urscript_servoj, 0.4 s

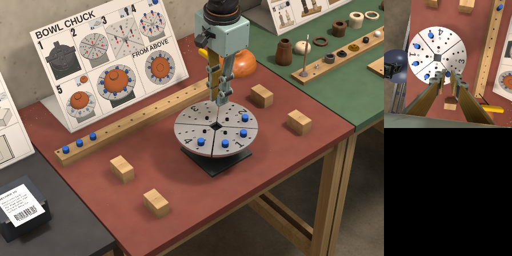R joints -27 34 117 1 28 106, 629 306 148, 1 2 -100, 99 17 2, 17. Torso joints 155. Camera -531 977 1192, 67 -34 -65, -47 -88 -3
servoj([-0.4658, 0.5930, 2.0473, 0.0255, 0.4804, 1.8469])
rq_move(231)
set_torso([0.155])

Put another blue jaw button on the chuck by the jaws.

servoj([-0.4444, 0.5934, 2.0928, 0.0012, 0.4546, 1.8469])
rq_move(239)
